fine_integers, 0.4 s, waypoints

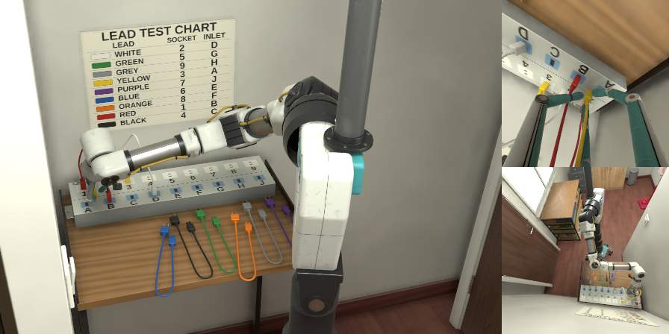R 603 -546 915, 20 -49 -85, 93 38 0, 23, tips 0 -11 200, 19 11 199, -19 11 199. Base. Camera 118 1087 2116, 2 -83 -56, -100 -5 3
60307,-54608,91461,14773,21913,-4264,2344,0,-1089,19959,1874,1090,19914,-1880,1101,19922,0,0,0

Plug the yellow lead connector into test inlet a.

60431,-55215,90277,14754,21939,-4274,2434,0,-1082,19962,1902,1101,19922,-1903,1122,19929,-7,8,0
